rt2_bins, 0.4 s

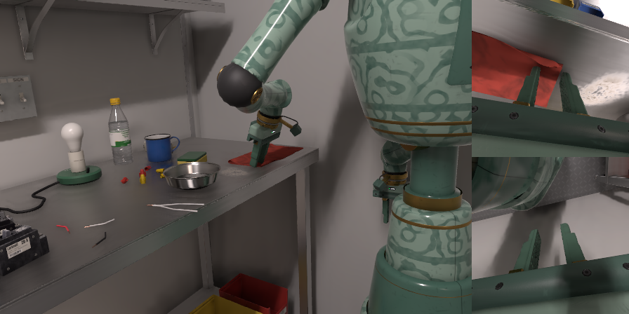R 210 -28 712, -1 0 -100, 71 71 0, 30. L 296 362 916, 26 23 -94, -73 68 -3, 30. Camera -807 570 1212, 96 -13 -24, -15 -99 -7

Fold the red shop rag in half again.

0 128 128 128 128 128 128 185 131 125 128 128 129 128 213
